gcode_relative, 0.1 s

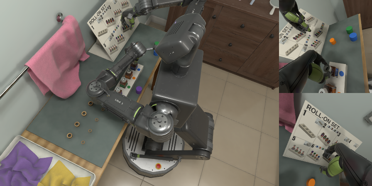R 351 -426 983, 0 1 -100, 91 -42 -1, 33, tips 15 23 124, 23 71 125, 6 71 125, -10 41 66, -21 39 60. L 259 -251 896, -1 5 -100, -50 87 5, 11, tips 16 -28 124, 16 -63 125, 6 -45 62, -10 -43 56, -22 -42 50. Base. Camera 95 491 1836, 7 -49 -87, -97 -25 6

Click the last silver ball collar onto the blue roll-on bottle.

T2 G91 G1 X0.0 Y0.5 Z-0.5 A0.0 B0.0 C0.0 S0.0
